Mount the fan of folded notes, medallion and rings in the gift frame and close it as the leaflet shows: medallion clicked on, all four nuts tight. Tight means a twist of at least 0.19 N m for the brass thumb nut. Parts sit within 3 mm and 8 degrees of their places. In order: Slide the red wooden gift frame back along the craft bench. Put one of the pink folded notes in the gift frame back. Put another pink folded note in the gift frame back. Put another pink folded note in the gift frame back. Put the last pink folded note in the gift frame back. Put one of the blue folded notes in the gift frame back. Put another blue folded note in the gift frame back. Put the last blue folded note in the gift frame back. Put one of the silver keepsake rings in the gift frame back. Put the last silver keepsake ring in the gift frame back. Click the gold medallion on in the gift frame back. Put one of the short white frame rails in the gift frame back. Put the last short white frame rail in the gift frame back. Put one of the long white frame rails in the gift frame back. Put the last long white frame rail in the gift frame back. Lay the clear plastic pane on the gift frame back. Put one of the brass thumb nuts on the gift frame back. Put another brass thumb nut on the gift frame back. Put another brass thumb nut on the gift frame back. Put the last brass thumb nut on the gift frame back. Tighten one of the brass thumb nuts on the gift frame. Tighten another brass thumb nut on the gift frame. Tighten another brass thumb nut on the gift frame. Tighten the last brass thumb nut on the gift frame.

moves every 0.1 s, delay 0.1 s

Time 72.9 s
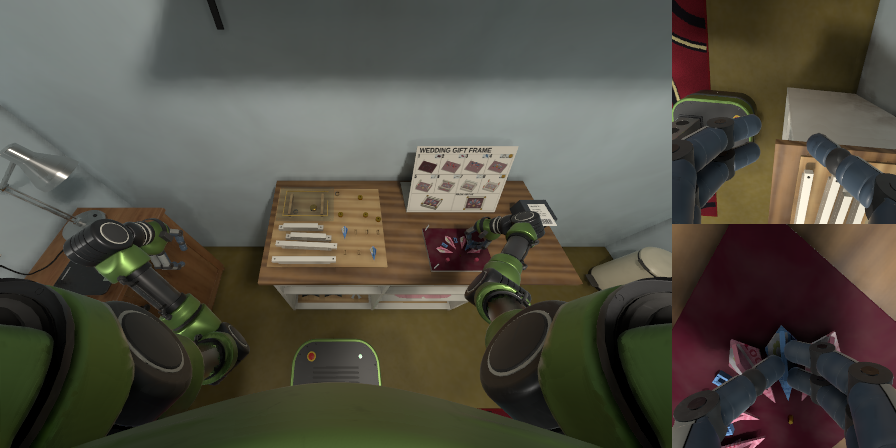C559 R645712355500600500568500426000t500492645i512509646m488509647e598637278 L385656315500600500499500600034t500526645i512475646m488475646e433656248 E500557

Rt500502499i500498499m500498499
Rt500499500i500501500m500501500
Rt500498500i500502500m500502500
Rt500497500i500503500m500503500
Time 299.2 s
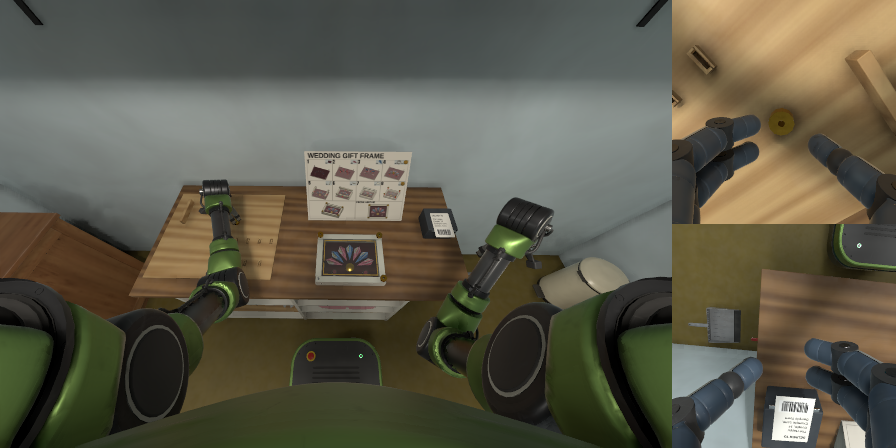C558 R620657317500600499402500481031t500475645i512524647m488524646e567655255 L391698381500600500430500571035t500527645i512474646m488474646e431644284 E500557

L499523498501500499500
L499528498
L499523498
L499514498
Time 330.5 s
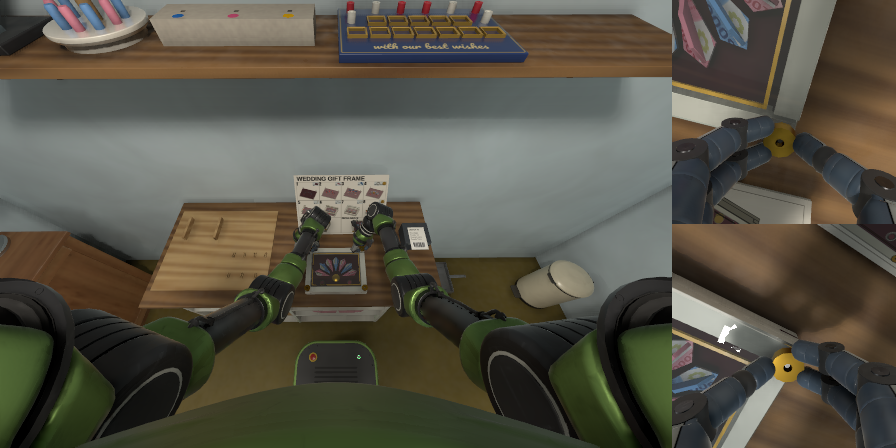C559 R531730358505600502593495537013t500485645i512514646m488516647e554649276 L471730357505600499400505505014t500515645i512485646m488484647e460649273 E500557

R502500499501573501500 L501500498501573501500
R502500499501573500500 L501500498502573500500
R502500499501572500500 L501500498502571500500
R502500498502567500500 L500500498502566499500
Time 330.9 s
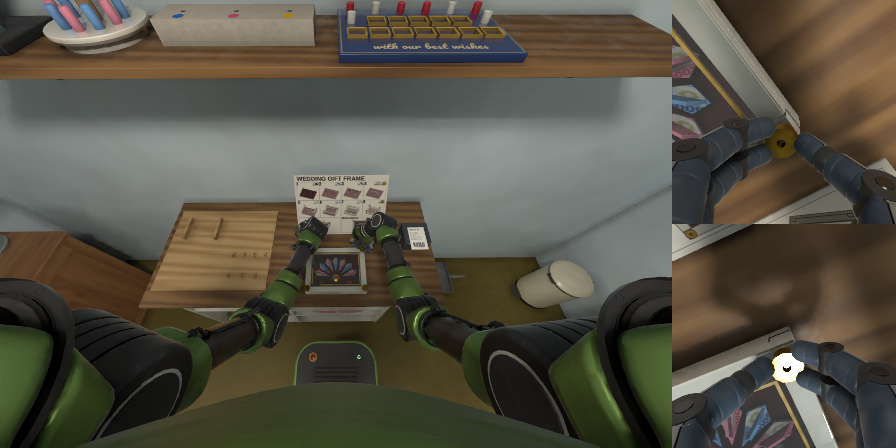C559 R531730359505600496588494452013t500484645i512514646m488516646e554653263 L472730358503600495440506580014t500516645i512486646m488485647e455653261 E500557

R502500498502561500500 L500500498502561499500
R501500498502549501500 L500500498502549499500t500489496i500507497m500508497
R501500498502530500500 L500500499502530499500
hold
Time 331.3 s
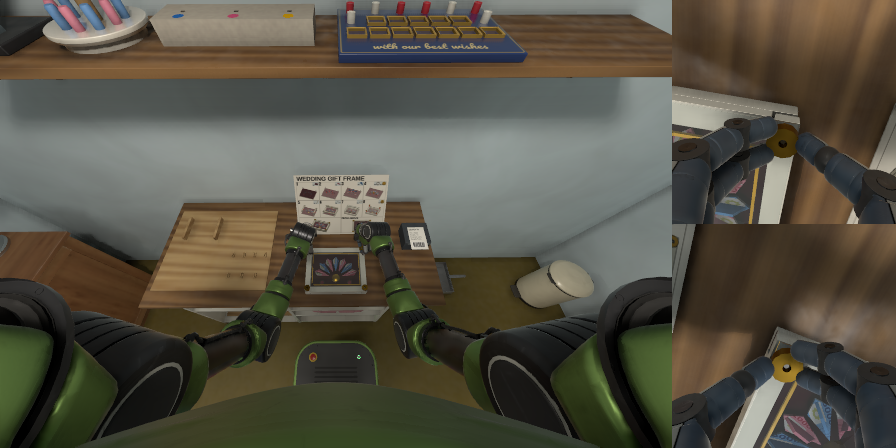C559 R532730359502600495542494410013t500484645i512514646m488515646e554654259 L472730358500600495499505600014t500517645i512486645m488486646e453655257 E500557

R500500498
R500500498500501500500
hold
Rt500507498i500496499m500495498 Lt500494498i500504499m500505499
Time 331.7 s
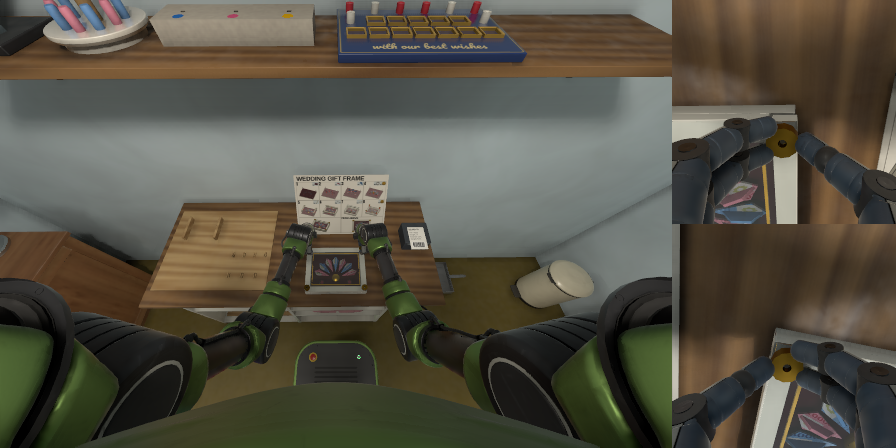C559 R531730359501600496532495405013t500484645i512514646m488516646e553655258 L472730358499600496511504599014t500517645i512486645m488486647e452655257 E500557

Rt500501500i500499500m500499500 Lt500499500i500501500m500501500
Rt500499500i500501500m500501500 Lt500501500i500499500m500499500
Rt500498500i500503500m500503500 Lt500503500i500497500m500497500
Rt500497500i500504500m500504500 Lt500503500i500496500m500496500
Rt500493500i500508500m500507500 Lt500507499i500492500m500492499
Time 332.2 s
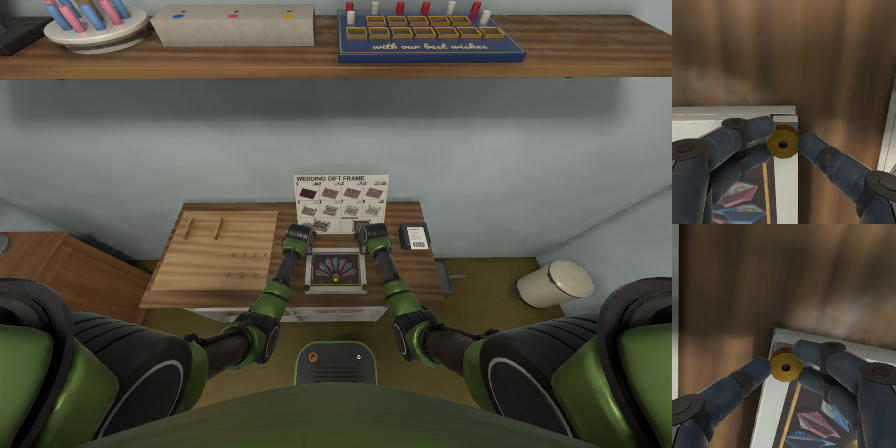C559 R532730359501600496532495405019t500481646i512517646m488518647e553655259 L472730358499600496511504599020t500520646i512483646m488482647e452655257 E500557

R500500499t500490500i500512500m500509500 Lt500508500i500491500m500489499
Rt500493500i500509500m500507500 Li500492501m500492500
Ri500505500
Ri500501500 Lm500499500
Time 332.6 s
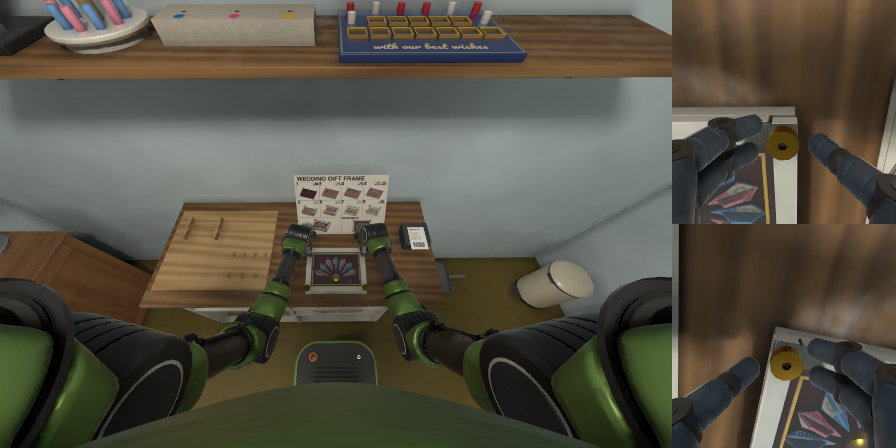C559 R532730359502600496531495405037t500472646i512527646m488527647e554655259 L472730358500600496510504599037t500528645i512474647m488473647e452655257 E500557

R500499498500492500500 L501499498500492500500
R500498498500474500500 L500497498500474500500i500499500
R500496498500458500500 L500496498500458500500
R500495498500444500500 L500494498500444500500
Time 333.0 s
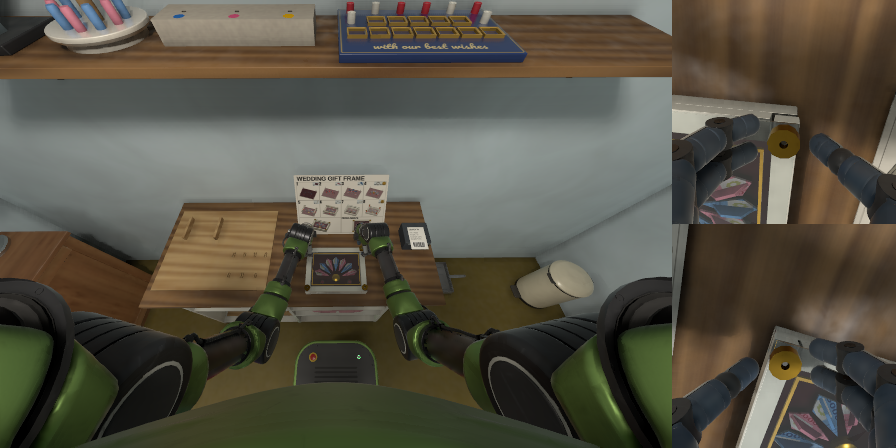C559 R532730359503600496554495416038t500472646i512527646m488527647e554655260 L472730358501600495486505599038t500528645i512473647m488473646e453655258 E500557

R500493498500436501500 L500494499500436501500
R499495498500430501500 L499494499500430501500
R499496499500428501500 L499496499501428501500
R499498498500427501500 L499498498500428501500
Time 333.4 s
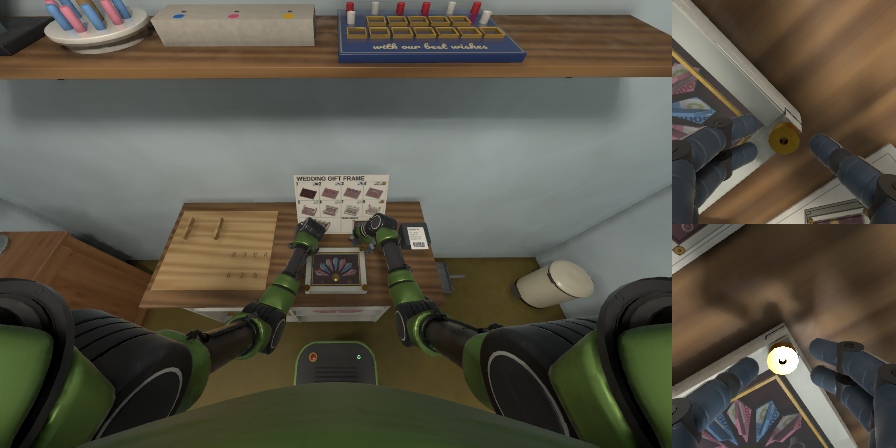C559 R531728359506600499598494480038t500472646i512527646m488527647e554652268 L471728358505600497419505558038t500528645i512473647m488473646e457652265 E500557

R500499497500428501500 L499499498500428501500
R500499496499428501500 L500499497499428501500
R501499495498428501500 L500498496499428501500
R501498495498428500500 L500498495498428501500
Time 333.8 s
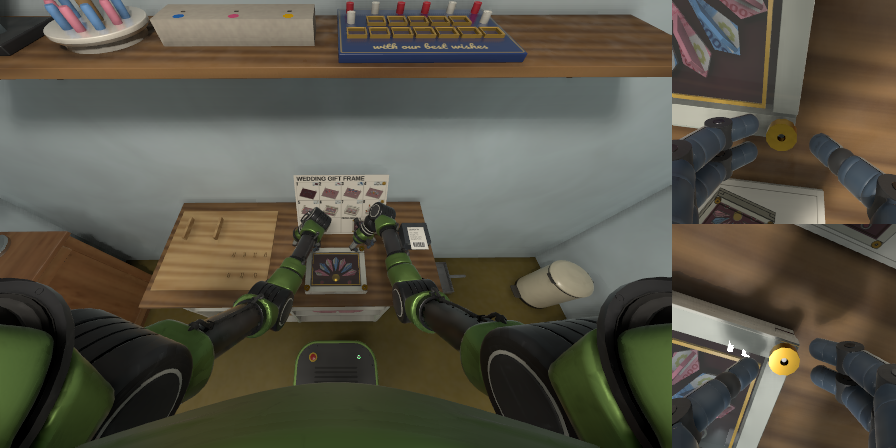C559 R531728358503600504578495562038t500472646i512527646m488527647e553646281 L471728357505600503403505476038t500528645i512473647m488473646e461647277 E500557

R502498495499428499500 L500498495498428500500
R502498495499428499500 L500498495499428500500
R502498495499428499500 L500498495499428499500
R502498495499428499500 L501498495499428499500
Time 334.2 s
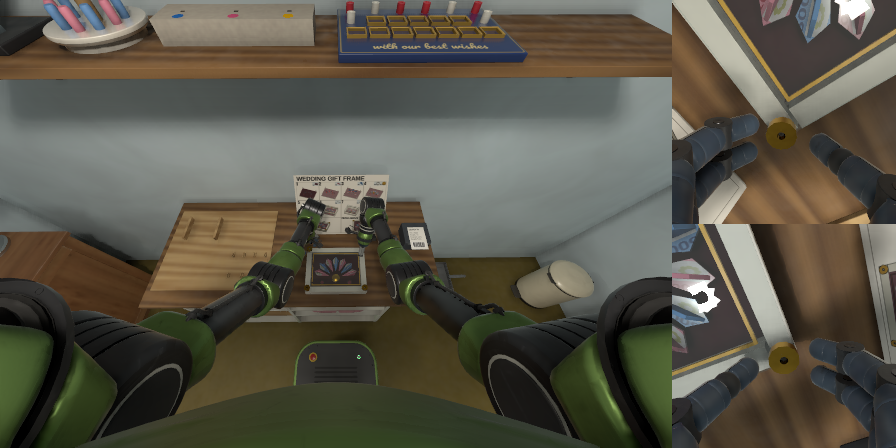C559 R532728358499600505504495600038t500472646i512527646m488527647e548641288 L471728357501600505455505411038t500528645i512473647m488473646e460641287 E500557

R503498496500428499500 L501498496499428499500
R503499497500427498500 L502498496499427499500
R503500498500427498500 L502499497500427499500
R502500499501427498500 L503499498500428498500
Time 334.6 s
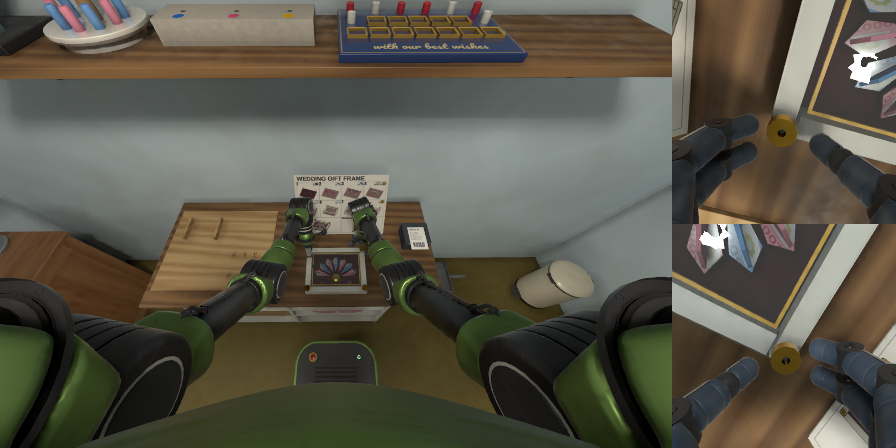C559 R532728358495600503426494567038t500472646i512527646m488527647e544642285 L472728357496600504540505408038t500528645i512473647m488473646e455643286 E500557

R502500499501428499500 L502500499501428498500
R501500500501428499500 L502500500501428498500
R502500500501428499500 L502500500501427499500
R501500501502427499500 L502500500501427499500
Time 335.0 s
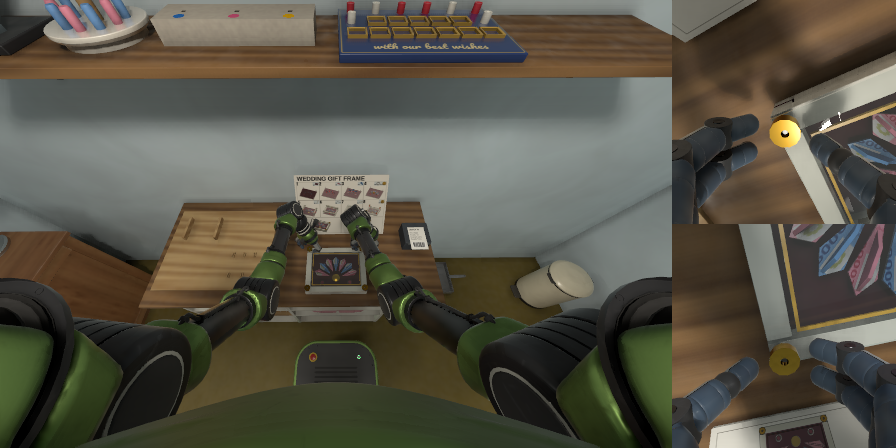C559 R532728358494600498401494487038t500472646i512527646m488527647e545648274 L472728357495600500595505471038t500528645i512473647m488473646e451649275 E500557

R501500501502427499500 L502500500501427499500
R501502500502428500500 L501502500502428499500
R501504500502428500500 L501504500502428500500
R500506500502432500500 L500506500502432500500
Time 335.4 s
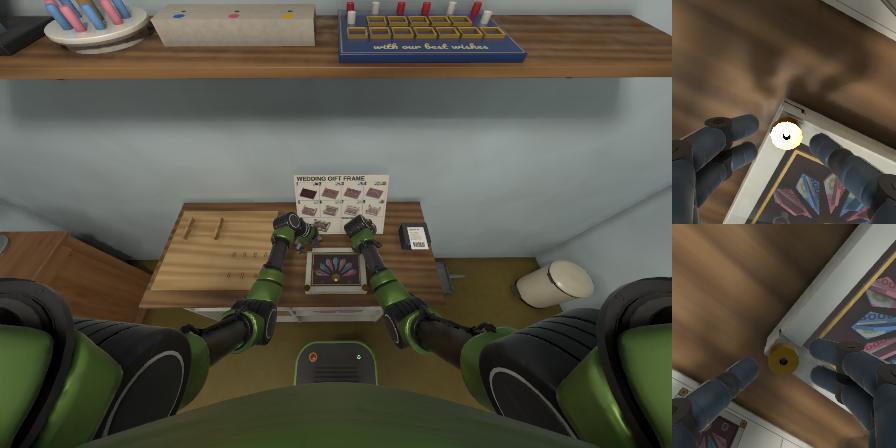C559 R532728359498600494446493416038t500472646i512527646m488527647e550653263 L472729357496600495584506554038t500528645i512473647m488473646e451654263 E500557

R500506501503437501500 L501505501502437500500
R500505501503448501500 L501504502503448500500
R500503501503467501500 L502502501503467500500
L501501500
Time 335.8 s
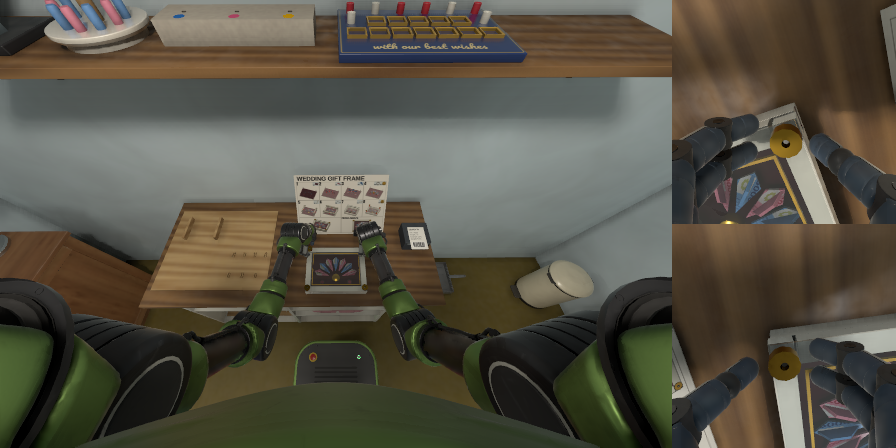C559 R532730359501600495508495400038t500472646i512527646m488527647e553655259 L472730358499600495534505594038t500528645i512473647m488473646e452655258 E500557

hold
hold
hold
Rt500507500i500494500m500493500 Lt500493500i500507500m500506500
R501500499t500512500i500488500m500488500 Lt500488500i500512500m500511500
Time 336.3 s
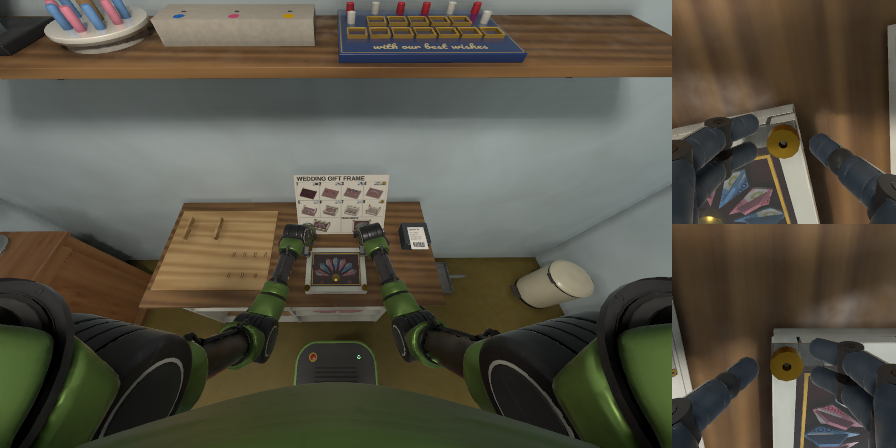C559 R532730359501600496511496401037t500472646i512527646m488527647e553655258 L472730358499600496530504595038t500528645i512473647m488473646e452655257 E500557

Rt500512500i500488500m500488500 Lt500488500i500512500m500511500
Rt500506500i500495500m500494500 Lt500498500i500502500m500501500
Rt500501500i500498500 Lt500496498i500502498m500501499
Rt500505498i500497499m500496498 Lt500492496i500505497m500505498
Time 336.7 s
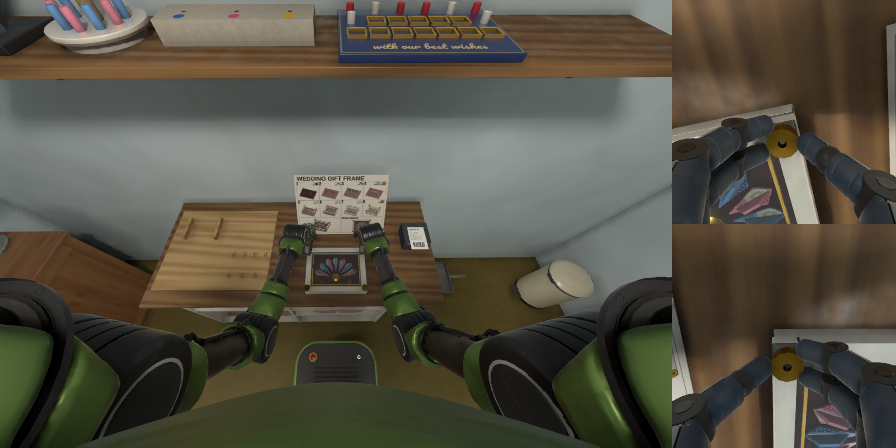C559 R532730359501600496511496401018t500482646i512518647m488518647e553655258 L472730358499600496530504595020t500519646i512483646m488481646e452655257 E500557

Rt500510496i500493498m500492497 Lt500488495i500508497m500508497
Rt500514494i500490496m500489496
R501500498500507500500i500490496 L501500498500507500500t500488496i500507498m500507498
R501500498499525500500m500489496 L501500497500525500500t500489496
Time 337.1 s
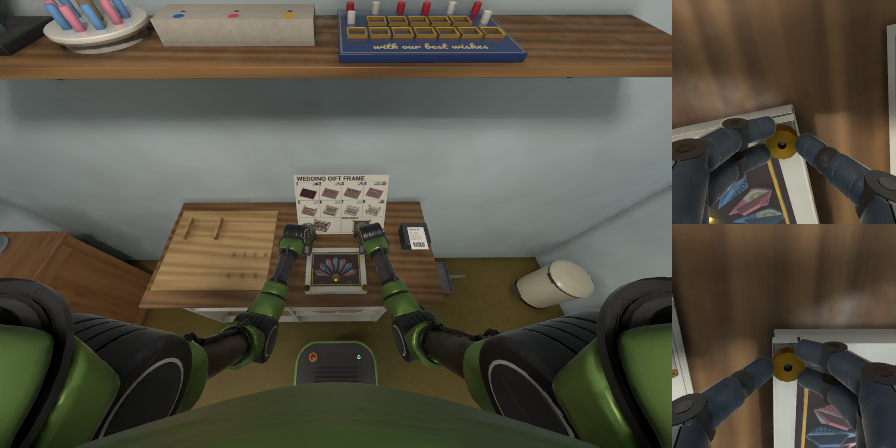C559 R532730359501600496510496401015t500484645i512516646m488516647e553655258 L472730358499600496532504595015t500517644i512486645m488483645e452655257 E500557

R502499498500542501500 L501500497500543500500
R502499497500557500500 L502500496500557500500i500506498
R502499497500565500500 L502500496500566500500
R502499497500570499500 L502500496500570499500
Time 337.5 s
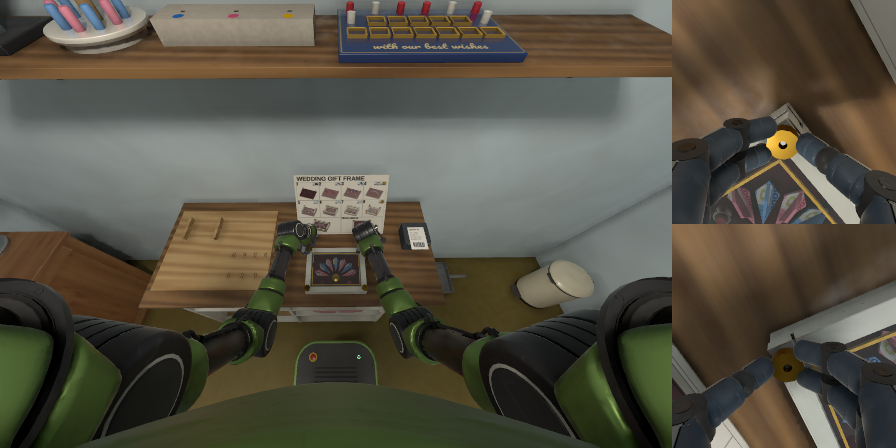C559 R532730359497600495452494412014t500484645i512515646m488516647e550654262 L472730358495600497580505560015t500518645i512486645m488484645e451654261 E500557

R502499497501572499500 L501500495500572499500
R501499497500572498500 L501500495499573499500
R501499497500572499500 L500500494499573499500
R501498497500572499500 L500499494498573499500
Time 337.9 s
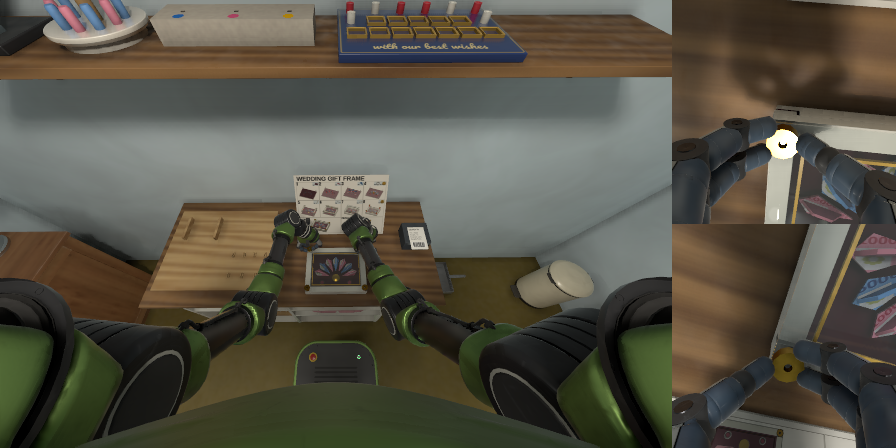C559 R532730358495600499402495480014t500484645i512515646m488516646e545649273 L472730358495600502598505479015t500517645i512486645m488484645e451649274 E500557

R501498496500572499500 L499499494498573499500
R501498496499572499500 L499499494498573500500
R501498496499572500500 L498499493498573500500
R500497496499572500500 L498498493498572501500
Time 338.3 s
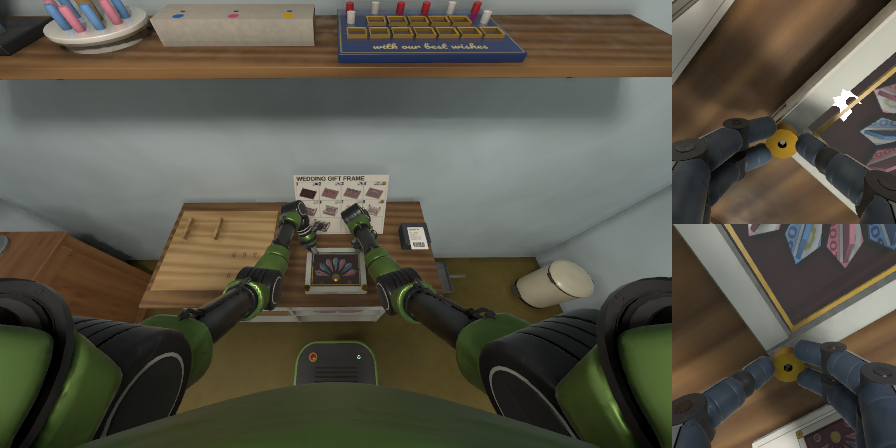C559 R532730358496600503415495553014t500485645i512516646m488516646e543644282 L472730357498600505556505417015t500517644i512486645m488484645e453644284 E500557

R500497496499572500500 L497498494498572501500
R500497497499572501500 L497498494499572501500
R500498497500573501500 L497498495499573501500
R500498498500573501500 L497498497500573501500
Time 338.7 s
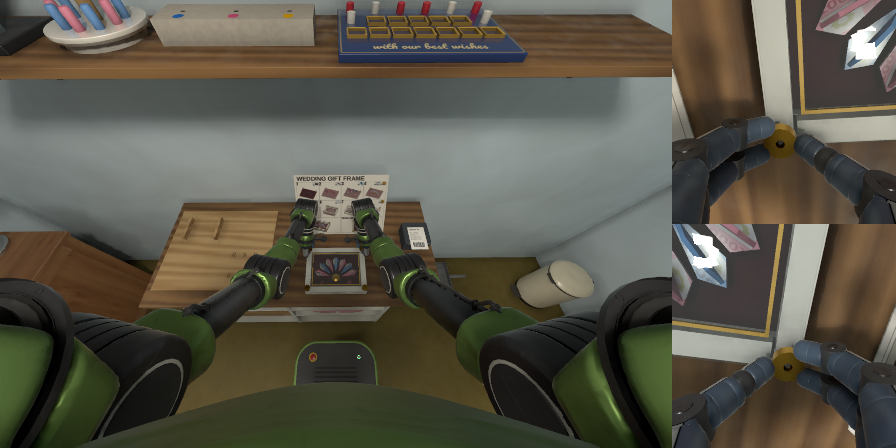C559 R532730357501600504495496600014t500485645i512516646m488516646e547639291 L472731357502600504463505407015t500516644i512484645m488483646e460640289 E500557

R500498498501573501500 L497499498500573501500t500491497i500508497m500509497
R500499499501573501500 L498500498500572501500
R501499500501573501500 L498500499500572502500
R501499500501573501500 L499500500501572502500
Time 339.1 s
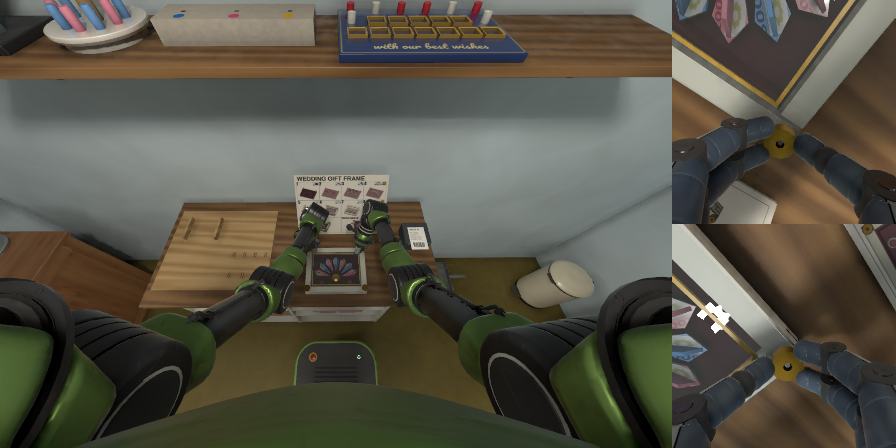C559 R531730358505600503573495568014t500484645i512515646m488515646e552645283 L472731357505600501405505469015t500516644i512485645m488483646e461645280 E500557

R501500500501573501500 L500500500501572501500
R501500500501573501500 L500500500501572501500
R502500500502573501500 L501500500501572500500
R502500500502573501500 L501501499501572500500
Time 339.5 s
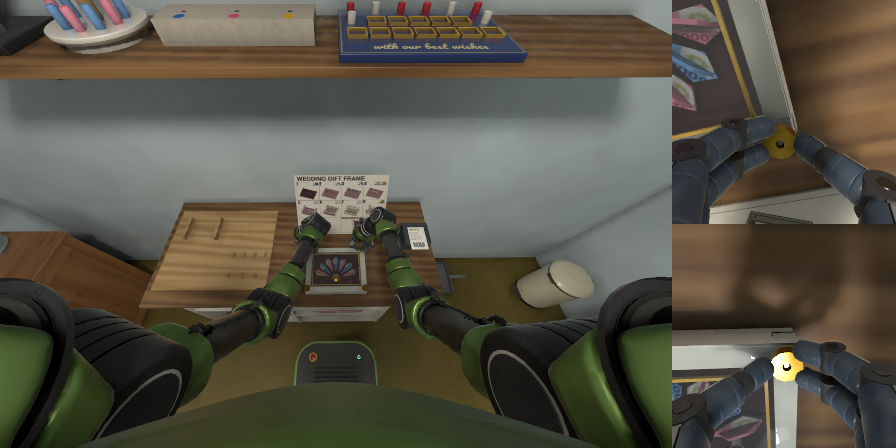C559 R531730358506600498599494488014t500484645i512515646m488515646e555651271 L472731358504600497415505553015t500516644i512485645m488483646e458651267 E500557

R502500500502573501500 L502501499501572500500
R502500500502568501500 L502500498502567500500
R502500499502563500500 L502500498502562499500
R502500499503553500500 L502500499502552499500
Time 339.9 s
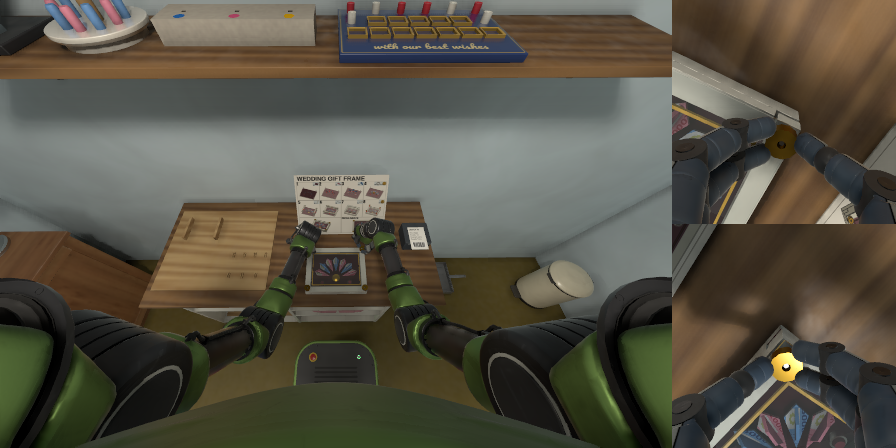C559 R532730359503600494558494419014t500483645i512514646m488515646e554654261 L472731358500600495481505598015t500517645i512486645m488483646e454654258 E500557

R501500500503534500500 L502500499502534499500
hold
R501499499
hold
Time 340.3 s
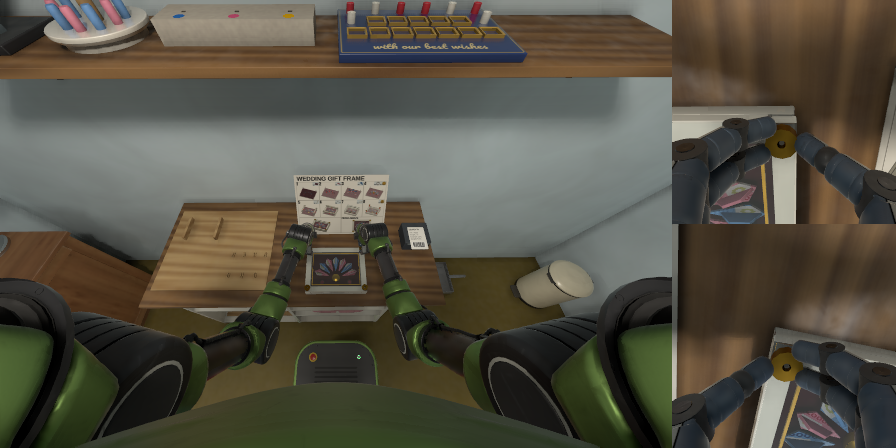C559 R532730359501600495532495405014t500484645i512514646m488515646e554655259 L472731358499600497511503599015t500517645i512486645m488483646e452655257 E500557

hold
Rt500509497i500496499m500494498 L501500498t500493498i500504499m500505499
Rt500502500i500499500m500498500 Lt500498500i500501500m500501500
R501500499t500499500i500501500m500501500 Lt500501500i500499500m500499500
Rt500497500i500502500m500502500 Lt500502500i500498500m500498500
Rt500497499i500503499m500503499 Lt500503500i500497500m500497500
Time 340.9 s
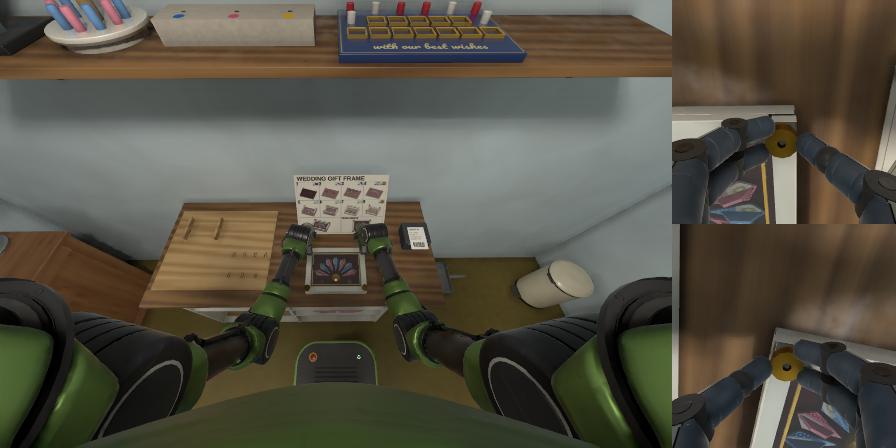C559 R532730359501600496532496405018t500482645i512516646m488517647e554655259 L472730358500600497511503599019t500519645i512484645m488482646e452655257 E500557

Rt500495500i500506500m500506500 Lt500506500i500494500m500495500
Rt500492500i500511500m500510499 Lt500509500i500491501m500493500
Ri500508501m500508500 Lt500507500i500492501
Rt500495500 Lm500496500
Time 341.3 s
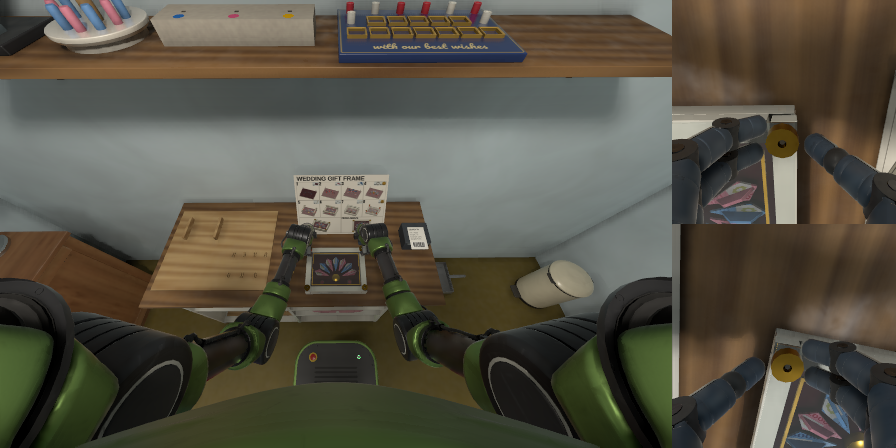C559 R532730359501600496532496405034t500474645i512525646m488526646e554655259 L472731358500600496511504599034t500527645i512476646m488475646e452655257 E500557

hold
R500499498500495500500i500501500 L500500498500494500500i500498500
R500498498500478500500 L500498498499478500500
R500496498500461500500 L499497498499461500500
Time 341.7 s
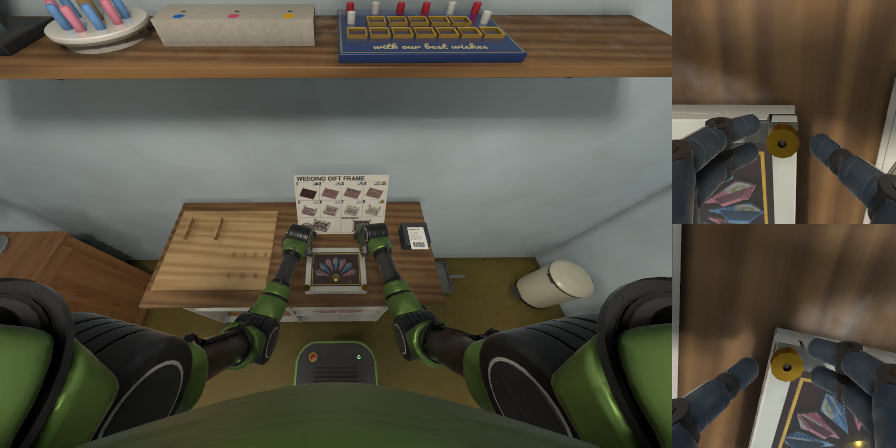C559 R532730359502600496539495408038t500472645i512527646m488527646e554655259 L472730358500600496502504600037t500528645i512473646m488474646e453655257 E500557

R500495498500446500500 L500495498500447500500
R500494498500437500500 L500494499500437501500
R499495498500431501500 L500494500501431501500
R499496498500429501500 L499496500501428501500
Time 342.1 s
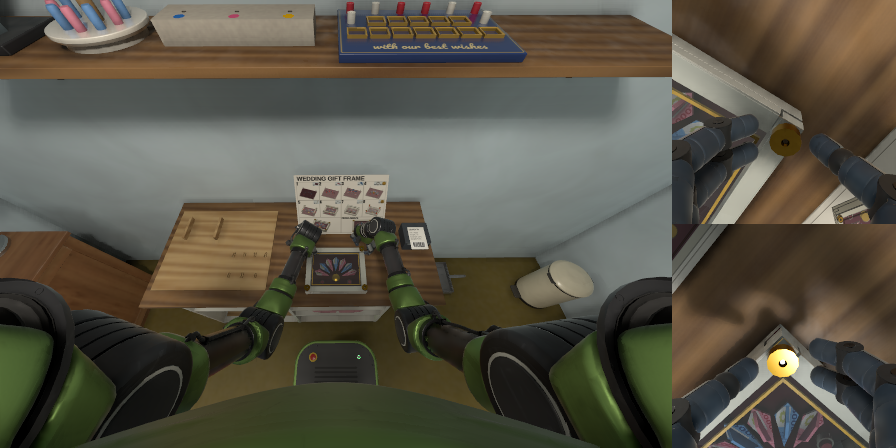C559 R532728359505600498589494456038t500472645i512527646m488527646e555653265 L472729358504600496437505577038t500528645i512473646m488474646e456653262 E500557

R499498498500428501500 L499498499500428501500
R500499497499428501500 L499498498500428501500
R500499496499428501500 L500498496499428501500
R500498495498428500500 L500498495499428501500
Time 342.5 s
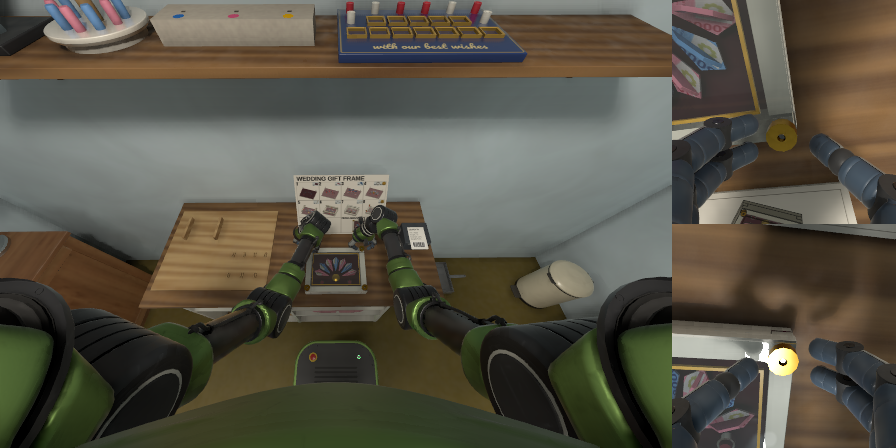C559 R532728359505600503592495540038t500472645i512527646m488527646e554648277 L471728357505600501400505502038t500528645i512473646m488474646e460649274 E500557

R501498495499428500500 L500498495498428501500
R502498495499428500500 L500498495498428500500
R502498495498428499500 L500498495499428500500
R502498495499428499500 L500498495499428499500
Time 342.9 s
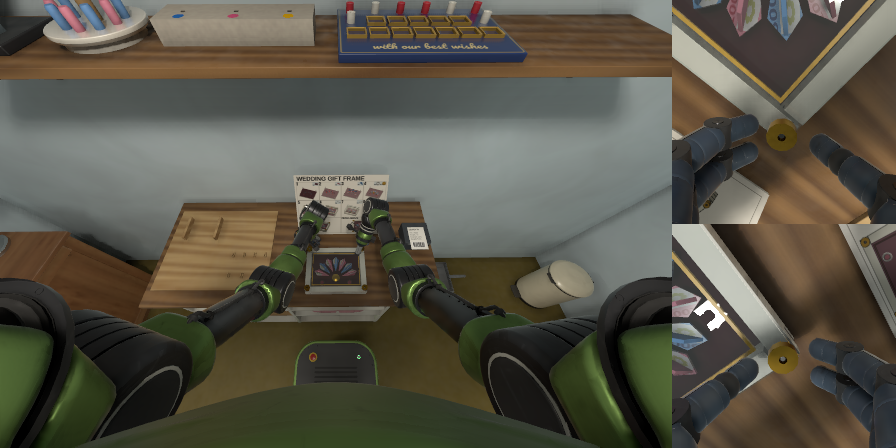C559 R532728358500600505529495595038t500472645i512527646m488527646e550642287 L472728357502600504434504425038t500528645i512473646m488474646e461642285 E500557

R502498495499428499500 L501498495499428499500
R503499496500428499500 L501498496499428499500
R502499497500427498500 L502498496499427499500
R502499498500427498500 L502499497500427499500
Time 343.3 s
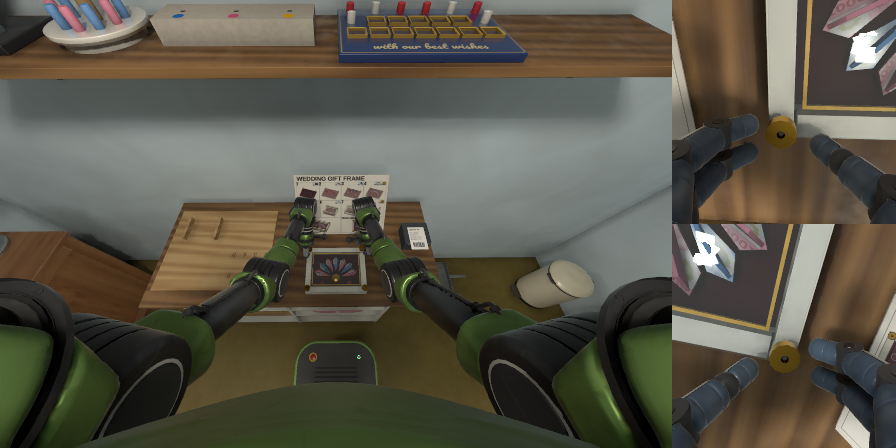C559 R532728358496600504446494584038t500472645i512527646m488527646e545641287 L472728357498600504514505401038t500528645i512473646m488474646e457641288 E500557

R502500499500427498500 L502499498500428498500
R502500499501428499500 L502500499501428498500
R502500499501428499500 L502500500501428498500
R502500500501428499500 L503500500501427499500
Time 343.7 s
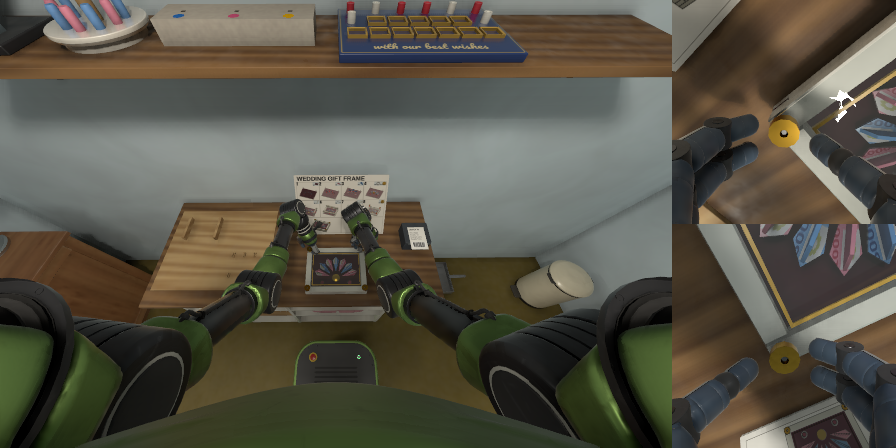C559 R532728358494600500401494513038t500472645i512527646m488527646e545647278 L472728357495600502585505447038t500528645i512473646m488474646e452647279 E500557

R501500500502427499500 L502499500501427499500
R501500501502427499500 L502500500501427499500
R501502500502428500500 L501501500502428499500
R501504500502428500500 L501504501502428499500
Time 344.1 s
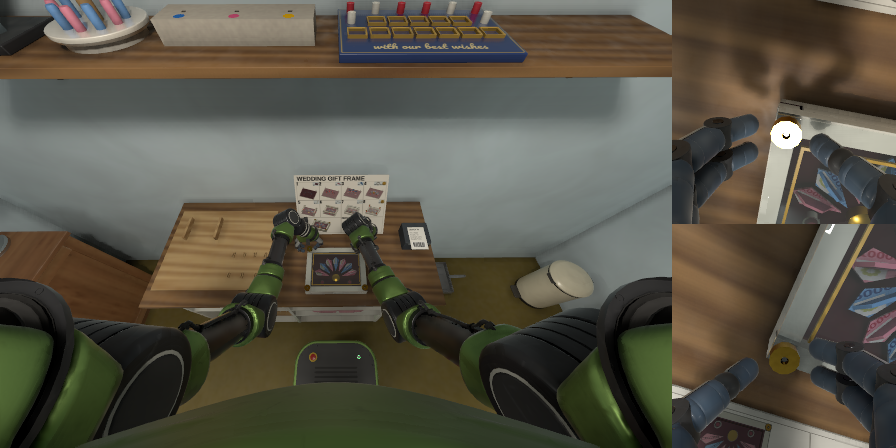C559 R532728359496600495426494433038t500472645i512527646m488527646e548652266 L472728357495600497595506531038t500528645i512473646m488474646e451652266 E500557

R500506500502432501500 L501505501502431500500
R500506501502437501500 L501505501502437500500
R500505501502445501500 L501505501503445500500
R500503501503462501500 L501503501503463500500
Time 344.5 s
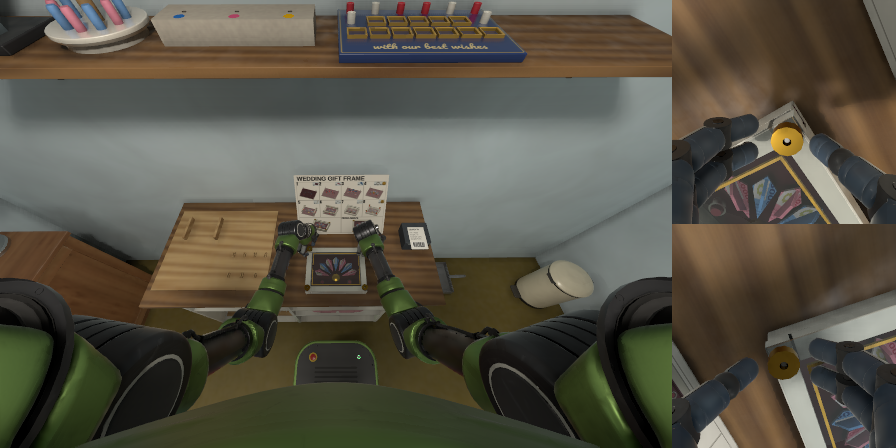C559 R532730359500600494495494400038t500472645i512527646m488527646e552654260 L472730358498600494546506589038t500528645i512473646m488474646e451655259 E500557

L501501501503481500500
hold
hold
hold
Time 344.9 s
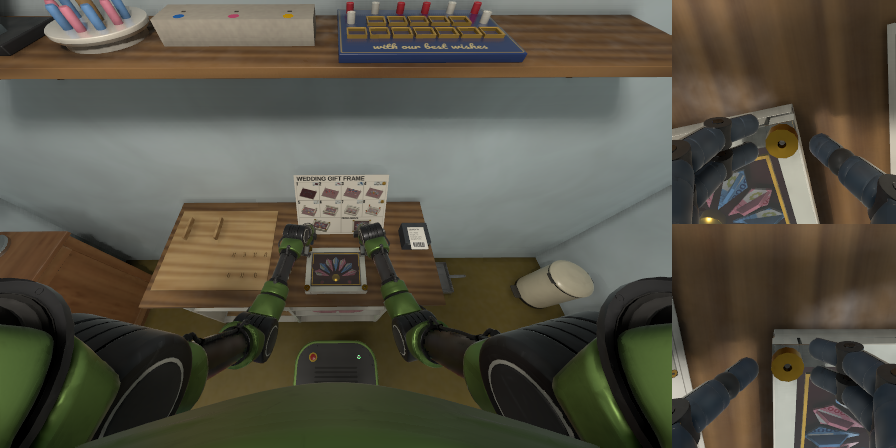C559 R532730359500600496512496401038t500472645i512527646m488527646e553655258 L472731358499600497531504595038t500528645i512473646m488474646e452655257 E500557

Rt500504500i500496500m500496500 L501500498500500500500t500496500i500504500m500503500
Rt500511500i500488500m500489500 Lt500489500i500512500m500511500
Rt500511500m500489500 Lt500489500
Rt500505500i500496500m500496500 Li500507500
Rt500504499i500497499m500497499 Lt500497499i500502499m500502499
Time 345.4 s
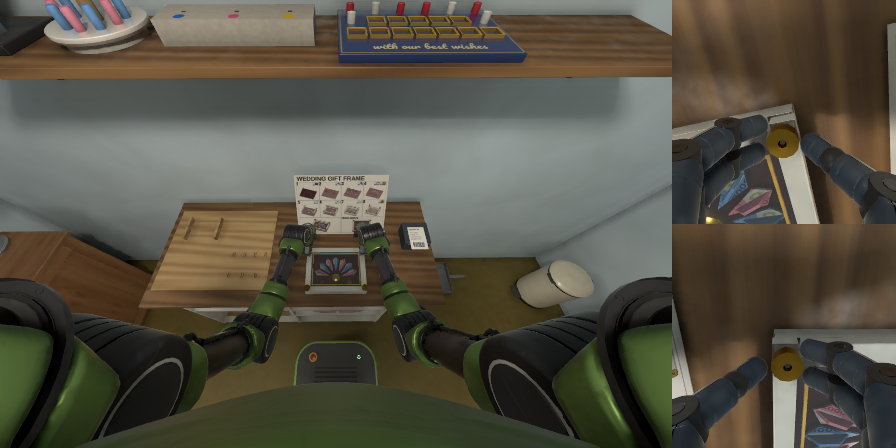C559 R532730359500600496512496401019t500482645i512517647m488518647e553655258 L472730358499600496530504595019t500519645i512483647m488482646e452655257 E500557

Rt500507497i500494498m500494498 Lt500493497i500504498m500503498
Rt500511495i500491497m500491497 Lt500489495i500508497m500507497
hold
R501500499500503500500t500510496i500491497m500491497 L500500498500503500500t500489496i500508498m500508498
R501500498500518500500 L500500497500518500500
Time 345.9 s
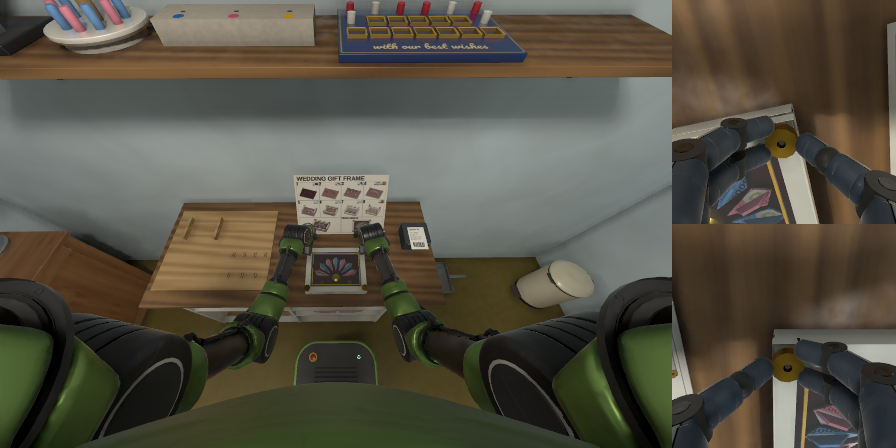C559 R532730359500600496511496401016t500484644i512516646m488517646e553655258 L472731358499600496531504595016t500517644i512484646m488484645e452655257 E500557

R501500498500536500500m500490497 L501500496499536500500
R501500498500551499500t500508498i500494498m500492498 L501500496499551501500
R501500498500562499500t500507498i500495498m500493498 L501500496500562500500
R501500498500568499500t500508497m500492497 L501500496500568499500t500488496i500506498m500504499
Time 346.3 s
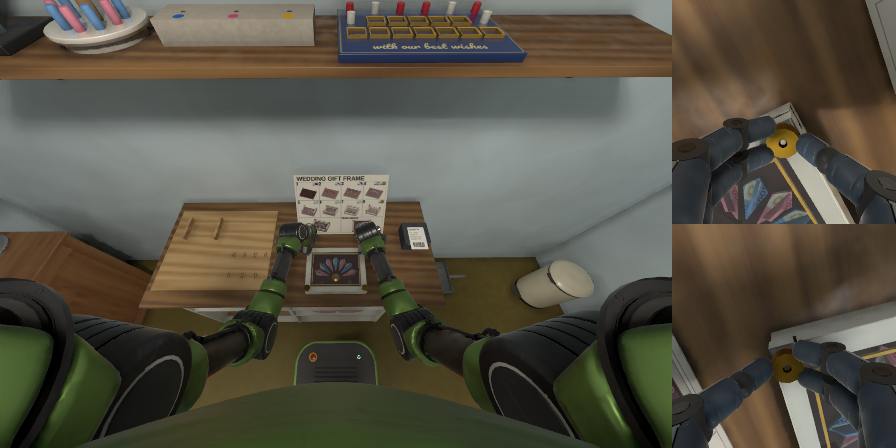C559 R532730359498600495468494405015t500483644i512515646m488517646e550654261 L472731358496600496567506574015t500518645i512486646m488486645e451654261 E500557

R501500498501571499500t500510497i500494498m500491497 L501500496500572499500
R501500498501572499500i500493498 L501500496500573499500
R501499498500572499500 L501500495499573499500
R501499497499572499500t500510496m500490497 L500500495499573499500
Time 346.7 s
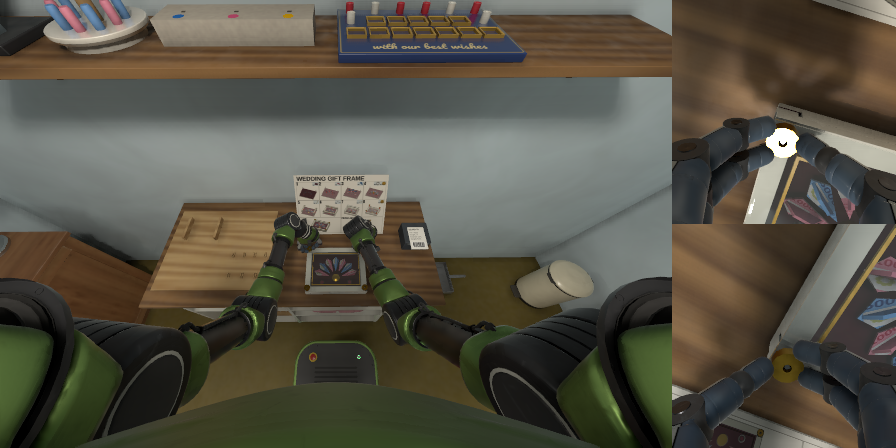C559 R532731359495600499408495461015t500484644i512515646m488517646e546650272 L472731358494600501600506498014t500517645i512485646m488486646e451650273 E500557

R501499497499573499500 L500499495498573499500
R501499497499573499500 L499499494498572500500
R501498497499572499500 L499498494498572500500
R501498496499572500500 L498498494498572500500
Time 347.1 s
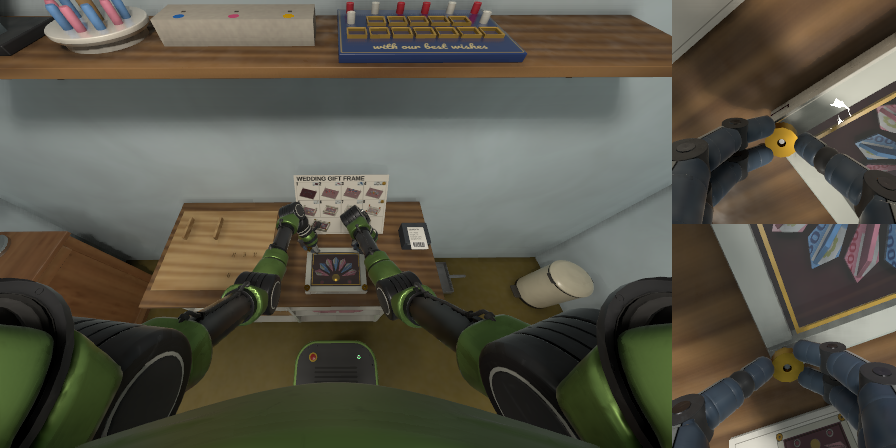C559 R532731358496600503411495545015t500484644i512515646m488517646e543643285 L472731357497600505563505422014t500516644i512484646m488485646e454643285 E500557

R501498496499572500500 L498498495498572500500t500491497i500509497m500506498
R500498496499573501500 L498498495499572501500
R500498496499573501500 L498498495500572501500
R500498497500573501500 L498499496500572501500
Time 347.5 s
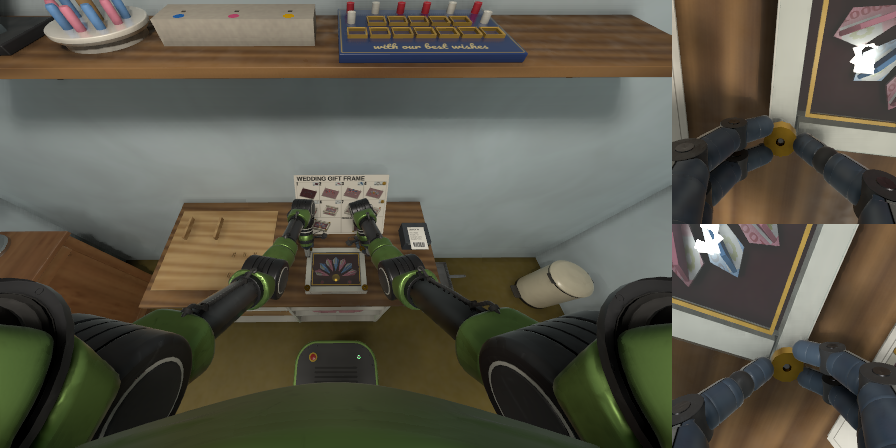C559 R532731358500600505477495597015t500484644i512515646m488517646e546639291 L472731357501600505481505402014t500515644i512484646m488485646e459640289 E500557

R500498498500573501500 L499499497500572501500
R500499498500573501500 L499499498500572501500
R500500498500573501500 L500500498500572501500
R500500499501572501500 L500500499500572501500
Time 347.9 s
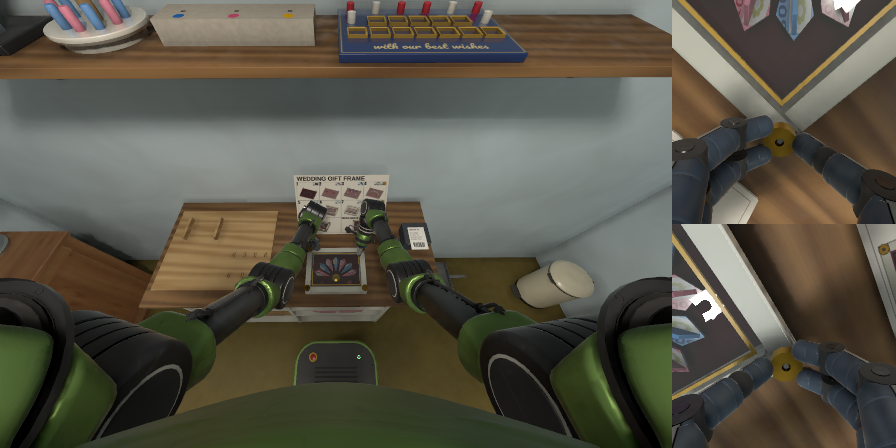C559 R531730358504600504559495581015t500483644i512514646m488516646e552644284 L472731357505600502413505451014t500515644i512484646m488484646e462644281 E500557

R501500499501572502500 L501500499501572501500
R501500500501573502500 L501501499501573500500
R501500500501573501500 L501501498501573500500
R501500500501573501500 L502501498501573500500
